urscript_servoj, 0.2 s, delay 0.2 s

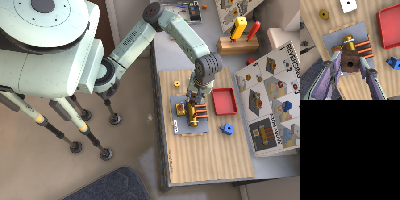R joints -61 111 64 109 60 105 37, 626 -1 151, 0 0 -100, 100 -8 0, 36. Torso joints 559. Base. Camera 510 -438 1053, -7 39 -92, 98 17 0
servoj([-1.0564, 1.9436, 1.1180, 1.8980, 1.0486, 1.8410, 0.6444])
rq_move(179)
set_torso([0.559])
set_base([0.000, 0.000, 0.0000])

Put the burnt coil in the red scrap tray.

servoj([-1.0009, 1.8945, 1.1410, 1.7952, 1.1319, 1.8898, 0.9821])
rq_move(193)
set_torso([0.560])
set_base([0.000, 0.000, 0.0003])
